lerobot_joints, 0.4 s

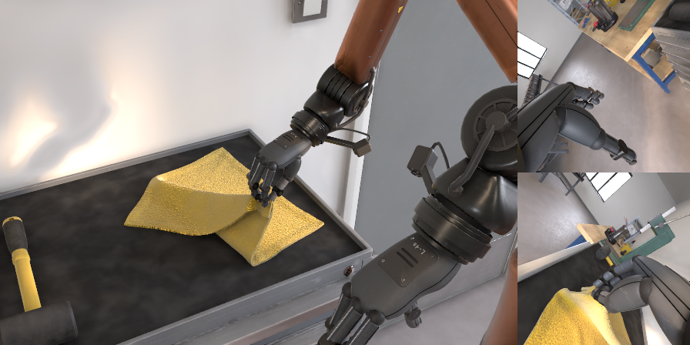R joints 65 22 -7 122 87 51 -160, 300 -476 1074, 31 4 -95, 94 14 31, 0, tips 14 37 102, 18 49 105, 3 47 104, -10 45 103. L joints -51 29 -10 114 -63 38 88, 423 -73 1231, 0 0 -100, -100 0 0, 81, tips 13 10 103, 18 -89 104, 3 -89 105, -11 -90 102. Torso joints 289. Camera 688 193 1661, -40 -72 -57, -88 47 2
{"right_j1.pos": 65.1, "right_j2.pos": 22.5, "right_j3.pos": -7.2, "right_j4.pos": 122.5, "right_j5.pos": 87.2, "right_j6.pos": 50.6, "right_j7.pos": -160.4, "right_grip.pos": 0, "right_thumb_x.pos": 13.6, "right_thumb_y.pos": 36.5, "right_thumb_z.pos": 101.9, "right_index_x.pos": 17.8, "right_index_y.pos": 49.3, "right_index_z.pos": 105.1, "right_middle_x.pos": 2.9, "right_middle_y.pos": 47.4, "right_middle_z.pos": 104.2, "right_ring_x.pos": -10.4, "right_ring_y.pos": 44.5, "right_ring_z.pos": 102.5, "left_j1.pos": -50.9, "left_j2.pos": 28.6, "left_j3.pos": -9.6, "left_j4.pos": 114.3, "left_j5.pos": -62.9, "left_j6.pos": 37.8, "left_j7.pos": 88.0, "left_grip.pos": 100, "left_thumb_x.pos": 12.6, "left_thumb_y.pos": 10.3, "left_thumb_z.pos": 103.3, "left_index_x.pos": 17.8, "left_index_y.pos": -89.0, "left_index_z.pos": 104.3, "left_middle_x.pos": 3.4, "left_middle_y.pos": -89.5, "left_middle_z.pos": 105.3, "left_ring_x.pos": -10.6, "left_ring_y.pos": -90.1, "left_ring_z.pos": 102.1, "t1.pos": 289.2}

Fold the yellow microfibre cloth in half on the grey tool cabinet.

{"right_j1.pos": 83.5, "right_j2.pos": 33.8, "right_j3.pos": -1.8, "right_j4.pos": 119.8, "right_j5.pos": 83.3, "right_j6.pos": 62.9, "right_j7.pos": -172.7, "right_grip.pos": 0, "right_thumb_x.pos": 14.6, "right_thumb_y.pos": 45.5, "right_thumb_z.pos": 97.9, "right_index_x.pos": 17.1, "right_index_y.pos": 41.0, "right_index_z.pos": 101.7, "right_middle_x.pos": 3.1, "right_middle_y.pos": 44.6, "right_middle_z.pos": 103.0, "right_ring_x.pos": -10.4, "right_ring_y.pos": 44.4, "right_ring_z.pos": 102.5, "left_j1.pos": -51.0, "left_j2.pos": 28.4, "left_j3.pos": -9.7, "left_j4.pos": 114.4, "left_j5.pos": -62.9, "left_j6.pos": 37.9, "left_j7.pos": 88.1, "left_grip.pos": 100, "left_thumb_x.pos": 12.6, "left_thumb_y.pos": 10.3, "left_thumb_z.pos": 103.3, "left_index_x.pos": 17.8, "left_index_y.pos": -89.0, "left_index_z.pos": 104.3, "left_middle_x.pos": 3.4, "left_middle_y.pos": -89.5, "left_middle_z.pos": 105.3, "left_ring_x.pos": -10.6, "left_ring_y.pos": -90.1, "left_ring_z.pos": 102.1, "t1.pos": 288.7}
